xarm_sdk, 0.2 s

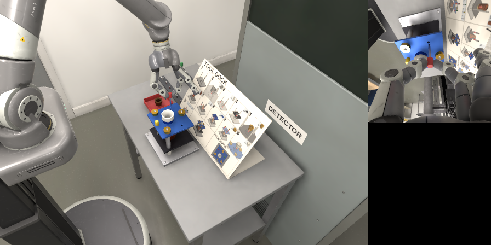R 535 76 1065, -4 -31 -95, 97 -23 4, 8, tips 0 -16 175, 30 97 176, 0 16 178, -30 97 176. Base. Camera 211 -651 1792, 31 58 -75, 88 -48 -1
arm.set_servo_cartesian([534.9, 76.2, 1065.2, 177.6, 18.3, 75.9])
arm.set_gripper_position(45)
arm.move_thumb(0.0, -15.7, 175.4)
arm.move_index(30.3, 97.3, 175.7)
arm.move_middle(0.0, 15.7, 177.8)
arm.move_ring(-30.3, 97.2, 175.8)
base.move(0.0, 0.0, 0.0)

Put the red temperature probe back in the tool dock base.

arm.set_servo_cartesian([533.3, 77.0, 1063.1, 176.9, 17.9, 76.0])
arm.set_gripper_position(0)
arm.move_thumb(0.0, 0.8, 167.8)
arm.move_index(30.3, 97.6, 175.6)
arm.move_middle(0.0, -11.2, 164.9)
arm.move_ring(-30.3, 97.6, 175.6)
base.move(-0.1, 0.0, 0.0)
